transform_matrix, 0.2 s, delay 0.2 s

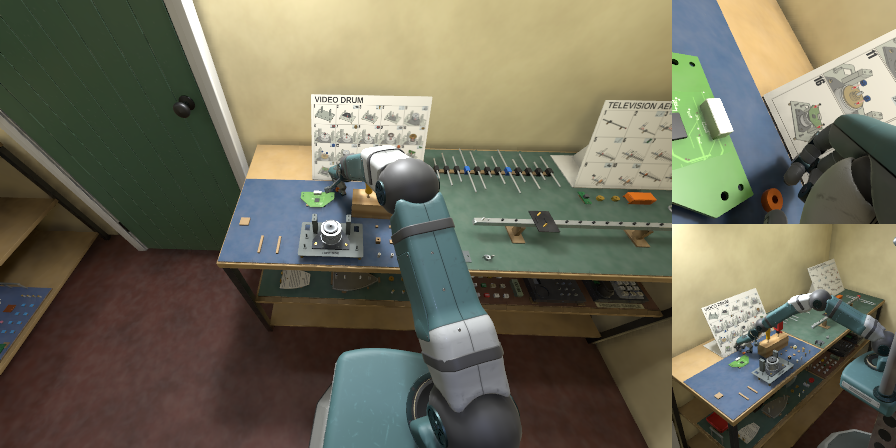R 716 301 7, 9 -10 -99, 83 56 2, 15, tips 17 26 106, 17 68 107, 6 44 74. Base. Head 10 53. Camera 13 186 729, 59 11 -80, 18 -98 0
matrix: -0.554 0.827 0.091 0.716 0.821 0.562 -0.105 0.301 -0.138 0.017 -0.990 0.007; gripper: 0.015; thumb: 0.017 0.026 0.106; index: 0.017 0.068 0.107; middle: 0.006 0.044 0.074
base: 0.000 0.000 0.000
head: 0.177 0.923

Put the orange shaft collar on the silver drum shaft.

matrix: -0.554 0.828 0.092 0.716 0.821 0.561 -0.105 0.301 -0.138 0.017 -0.990 -0.005; middle: 0.005 0.044 0.074
head: 0.174 0.923
